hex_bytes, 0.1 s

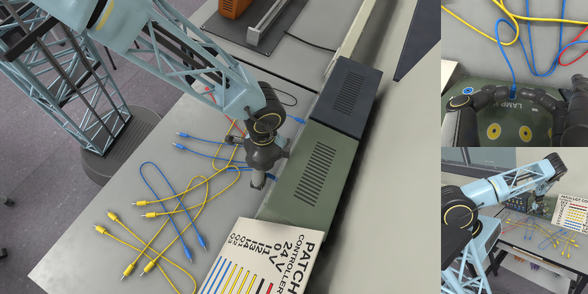R 151 644 258, 22 97 -10, 40 0 92, 15, tips 0 -21 157, 30 115 165, 0 18 159, -30 118 162. Camera 712, 2 89 46, 100 -3 0

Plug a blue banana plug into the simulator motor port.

83480E77A800800800D49800800800800800800800800800800800800
